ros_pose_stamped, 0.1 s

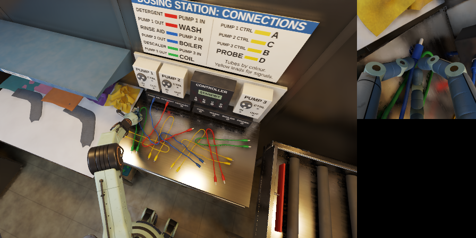R 637 366 918, 81 13 -58, 42 -82 40, 7, tips 0 -12 146, 9 5 145, -9 7 145. Base. Camera 199 -141 1909, 44 20 -88, 38 -93 -2
pose: {position: {x: 0.6368, y: 0.3663, z: 0.9184}, orientation: {x: 0.838, y: 0.293, z: 0.453, w: 0.080}}
gripper: {position: 0.0071}
thumb: {thumb_x: 0.0000, thumb_y: -0.0124, thumb_z: 0.1457}
index: {index_x: 0.0094, index_y: 0.0051, index_z: 0.1448}
middle: {middle_x: -0.0094, middle_y: 0.0069, middle_z: 0.1447}
base: {forward: 0.0000, left: 0.0000, turn_left: 0.000}

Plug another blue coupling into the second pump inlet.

pose: {position: {x: 0.6377, y: 0.3669, z: 0.9254}, orientation: {x: 0.837, y: 0.301, z: 0.450, w: 0.076}}
gripper: {position: 0.0232}
thumb: {thumb_x: 0.0000, thumb_y: -0.0205, thumb_z: 0.1467}
index: {index_x: 0.0181, index_y: 0.0103, index_z: 0.1469}
middle: {middle_x: -0.0176, middle_y: 0.0104, middle_z: 0.1467}
base: {forward: -0.0001, left: 0.0000, turn_left: 0.000}
